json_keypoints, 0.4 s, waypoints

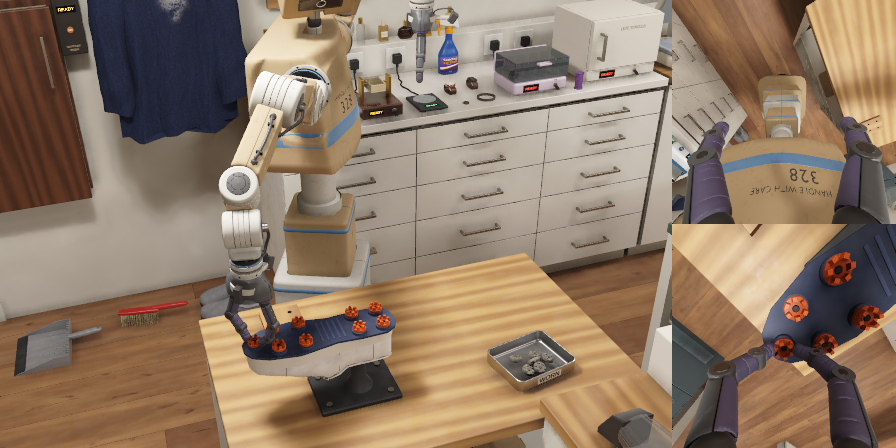R 8 -771 987, -1 0 -100, 95 -31 -1, 18, tips 0 -18 146, 0 17 146. L 283 -28 1268, 0 0 -100, 0 -100 0, 126, tips 0 75 146, 0 -74 147. Base. Camera 361 -1873 1880, -14 86 -50, 99 14 -4
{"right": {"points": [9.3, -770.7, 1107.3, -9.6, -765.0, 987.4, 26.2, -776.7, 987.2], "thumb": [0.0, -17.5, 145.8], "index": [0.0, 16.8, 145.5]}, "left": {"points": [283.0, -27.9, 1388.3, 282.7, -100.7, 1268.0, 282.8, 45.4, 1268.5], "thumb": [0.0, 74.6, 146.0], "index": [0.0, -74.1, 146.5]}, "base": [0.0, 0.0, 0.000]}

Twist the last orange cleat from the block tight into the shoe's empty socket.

{"right": {"points": [9.9, -770.6, 1105.7, -0.2, -764.0, 985.8, 18.9, -776.2, 985.6], "thumb": [0.0, 1.0, 137.4], "index": [0.0, -9.1, 132.9]}, "left": {"points": [282.8, -27.9, 1388.3, 282.6, -100.7, 1268.1, 282.6, 45.4, 1268.4]}}
